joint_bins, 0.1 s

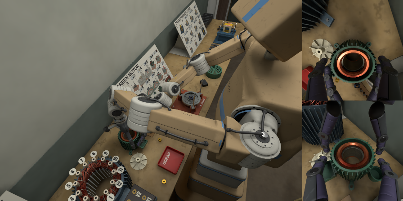R joints 56 -11 -85 55 -14 -22 153, 486 197 74, 48 69 -54, 82 -57 0, 126, tips 0 -74 146, 0 74 146. L joints 98 8 -129 56 -61 26 -73, 504 224 81, 0 0 -100, 82 -58 0, 126, tips 0 75 146, 0 -74 147. Torso joints 542. Base. Camera 146 553 862, 33 -57 -76, -91 -41 -9

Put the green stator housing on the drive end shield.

128 127 128 127 128 129 128 255 128 128 128 128 128 128 128 127 128 127 128 129 128 255 128 128 128 128 128 128 128 128 128 128
